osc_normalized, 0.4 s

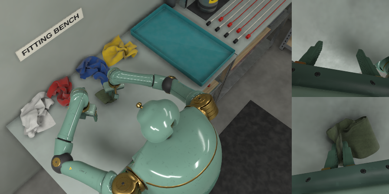R 632 -99 784, 19 9 -98, 38 91 16, 11. L 543 137 934, 0 0 -100, -82 -58 0, 80. Base. Camera -127 427 2330, 34 -36 -87, -73 -69 1

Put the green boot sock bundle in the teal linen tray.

[0.013, 0.027, 0.172, -0.031, 0.023, -0.012, 0.90, 0.000, 0.000, 0.000, 0.000, 0.000, 0.000, -0.45, 0.000, 0.000, 0.000]
